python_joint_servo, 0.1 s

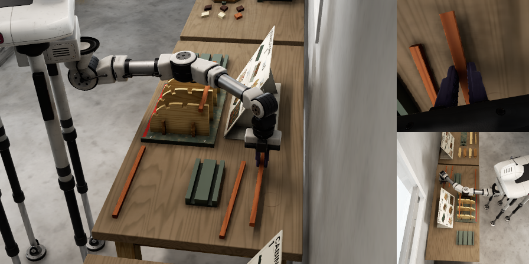R joints 11 95 94 53 84 90 49, 782 -406 50, 1 0 -100, 93 -37 1, 14. Torso joints 580. Base. Camera 371 -1663 1125, 13 80 -58, 98 -18 -3
arm.servo_j([0.184, 1.661, 1.642, 0.922, 1.465, 1.564, 0.852])
arm.gripper.move(0.014)
torso.move(0.580)
base.move(0.000, 0.000, 0.000)

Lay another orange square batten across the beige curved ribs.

arm.servo_j([0.146, 1.674, 1.635, 0.987, 1.458, 1.569, 0.825])
arm.gripper.move(0.000)
